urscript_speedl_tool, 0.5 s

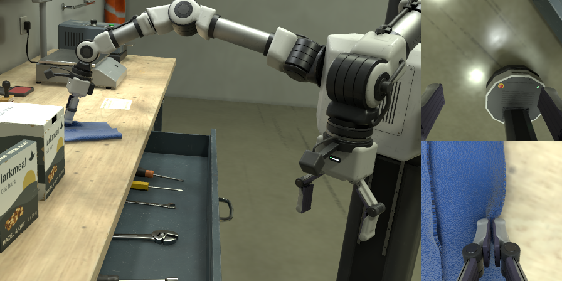R -406 465 1522, -25 96 -11, -41 0 91, 3. L 212 342 685, 0 100 0, -71 0 71, 96. Camera 650, 3 31 95, 100 -8 0

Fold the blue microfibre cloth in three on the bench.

speedl(in_tool([0.006, -0.120, -0.029, 0.00, 0.00, 0.00]), a=5) # right
rq_move(255) # right
speedl(in_tool([-0.001, -0.002, 0.000, 0.00, 0.00, 0.00]), a=5) # left
rq_move(0) # left
